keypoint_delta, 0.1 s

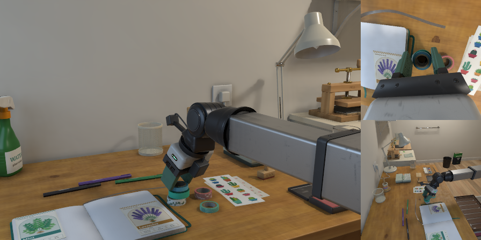R -11 318 821, -36 85 39, 73 -1 69, 44. Camera 373, 0 21 98, 100 1 0

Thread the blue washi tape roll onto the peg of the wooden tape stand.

R500483502504500503497500497
